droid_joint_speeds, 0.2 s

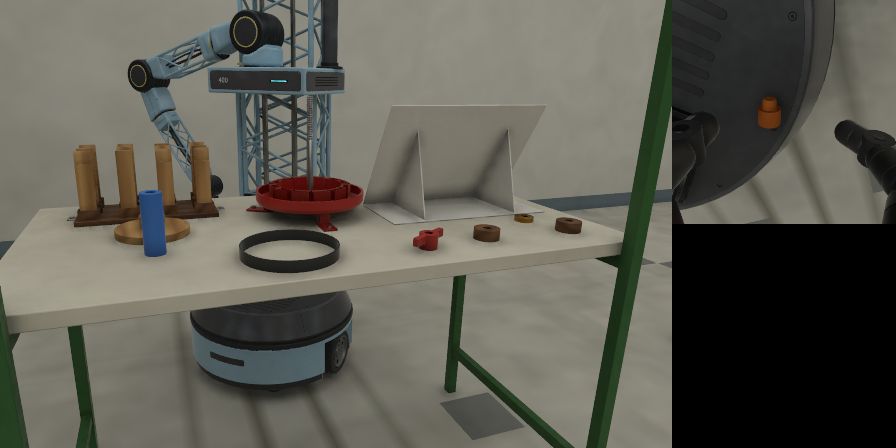R joints 91 101 -2 115 -3 -36 -20, 42 -242 383, 0 1 -100, 37 -93 -1, 95, tips 0 -65 176, 30 123 158, 0 53 178, -30 123 158. Torso joints 554. Base. Camera 1555 971 1063, -87 -40 -28, -42 91 2

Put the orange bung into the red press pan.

[0.00, 0.02, -0.01, -0.02, -0.01, 0.00, 0.00, 0.50, 0.000, 0.025, 0.000, 0.000, 0.000, 0.000, 0.000, -0.035, -0.043, 0.000, 0.000, 0.000, 0.000, 0.000, 0.000, 0.00]
